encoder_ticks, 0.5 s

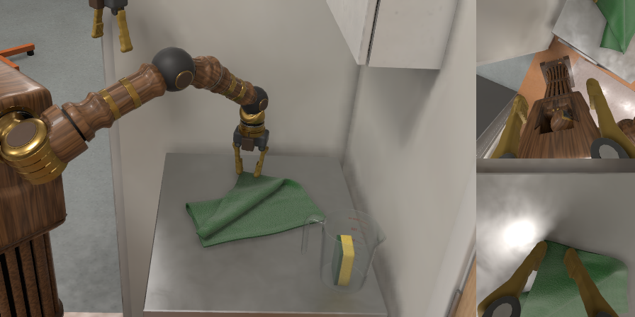R joints 117 12 5 62 -12 -54 -31, 593 -315 23, 0 0 -100, 50 -87 0, 32. L joints 154 -4 61 73 -22 -90 59, 360 -58 373, 0 1 -100, 0 -100 -1, 100. Torso joints 369. Camera -412 -1168 895, 63 56 -54, 69 -72 5
3374,2186,2109,2758,1908,1436,1692,32,3802,2002,2744,2881,1802,1023,2719,100,369

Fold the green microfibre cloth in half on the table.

3362,2187,2110,2754,1909,1443,1690,32,3801,2001,2743,2878,1802,1022,2718,100,369
